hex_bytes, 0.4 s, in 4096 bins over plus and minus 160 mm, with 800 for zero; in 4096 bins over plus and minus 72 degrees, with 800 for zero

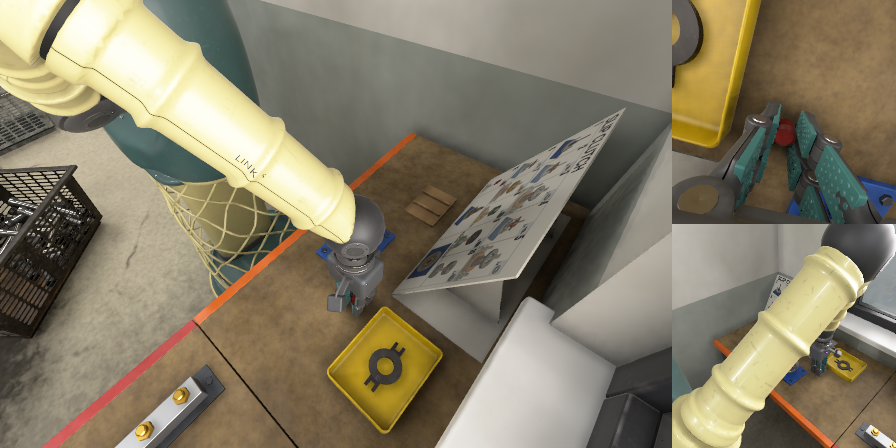R -1 566 256, 0 100 0, -74 0 67, 19. Base. Camera 588, -6 79 61, 100 7 0

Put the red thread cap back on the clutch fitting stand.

8008026C1800800800E9D800800800
